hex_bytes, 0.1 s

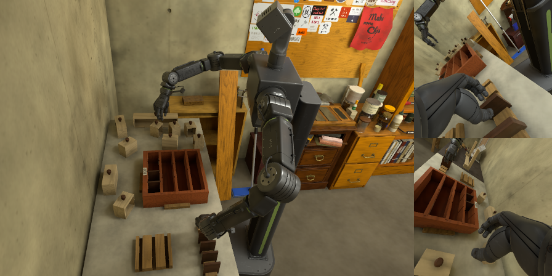R -157 837 1245, 0 100 0, -38 0 -92, 30, tips 13 18 105, 20 61 105, 5 61 105, -8 34 55, -18 33 50. L 85 990 670, 0 100 0, 16 0 -99, 24, tips 12 -21 104, 20 -57 105, 5 -58 105, -8 -34 55, -18 -33 50. Base. Camera 1068, 5 61 79, 100 -9 0

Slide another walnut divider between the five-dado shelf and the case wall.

8008008008008008009F88008008008008008008008008008008008008008008007FF7FB825800800800CC8800800800800800800800800800800800800800800800800800800
